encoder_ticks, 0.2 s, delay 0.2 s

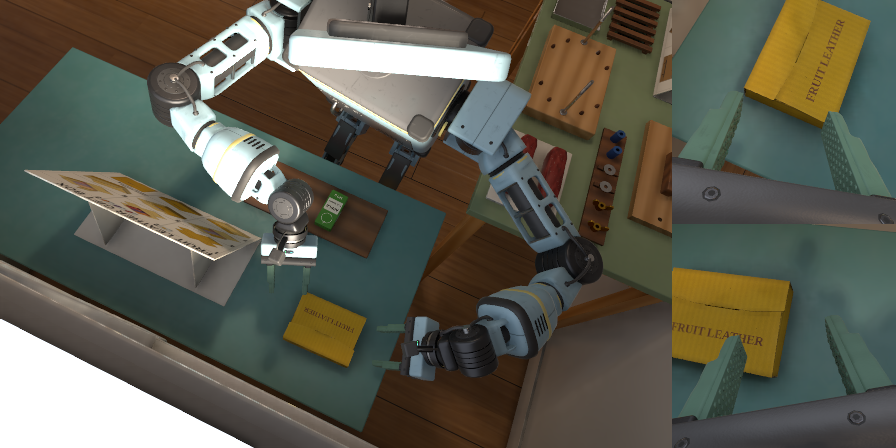R joints 128 11 -98 100 -119 63 68, 555 84 143, 53 33 -78, 52 -86 -1, 60. L joints 92 67 -53 98 -73 70 -44, 551 317 145, 26 -60 -76, -93 -38 -2, 60. Torso joints 353. Base. Camera 730 221 1069, -36 -13 -93, -54 84 9
3509,2176,931,3186,691,2766,2821,60,3096,2815,1442,3168,1218,2845,1551,60,353,0,0,2048

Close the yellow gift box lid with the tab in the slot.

3509,2175,931,3185,693,2767,2821,60,3095,2819,1443,3172,1220,2846,1551,60,353,0,0,2048
